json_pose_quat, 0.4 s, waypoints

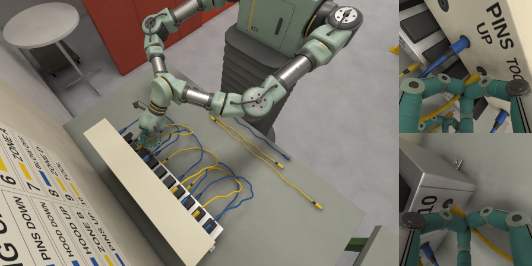R 660 -157 57, 64 0 -76, -76 0 -64, 3, tips 0 -7 129, 10 4 133, -10 3 133. L 711 -48 195, 64 0 -77, 77 0 64, 3, tips 0 7 129, 10 -4 133, -10 -4 133. Base. Camera 762 331 839, -31 -36 -88, -71 70 -3
{"right": {"position": [0.660, -0.157, 0.057], "rotation": [0.243, -0.663, 0.665, -0.243], "gripper": 0.003, "thumb": [0.000, -0.007, 0.129], "index": [0.010, 0.004, 0.133], "middle": [-0.010, 0.003, 0.133]}, "left": {"position": [0.711, -0.048, 0.195], "rotation": [0.242, 0.664, 0.665, 0.240], "gripper": 0.003, "thumb": [0.000, 0.007, 0.129], "index": [0.010, -0.004, 0.133], "middle": [-0.010, -0.004, 0.133]}, "base": [0.000, 0.000, 0.000]}

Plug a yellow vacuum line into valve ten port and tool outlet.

{"right": {"position": [0.669, -0.153, 0.052], "gripper": 0.000, "index": [0.000, 0.000, 0.126], "middle": [0.001, 0.000, 0.125]}, "left": {"position": [0.720, -0.051, 0.188], "rotation": [0.243, 0.664, 0.666, 0.240], "gripper": 0.000, "thumb": [0.000, 0.006, 0.129], "index": [0.000, 0.000, 0.125], "middle": [0.001, 0.000, 0.126]}}
